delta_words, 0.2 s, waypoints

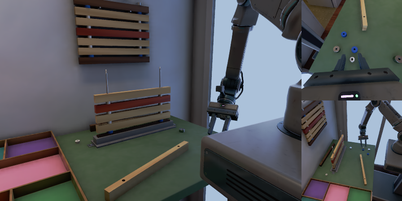R 245 283 709, -40 74 -53, -80 0 60, 38. Base. Camera 315, 0 21 98, 100 1 0

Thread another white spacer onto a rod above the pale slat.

R down 10 tipaway 0 B500500500
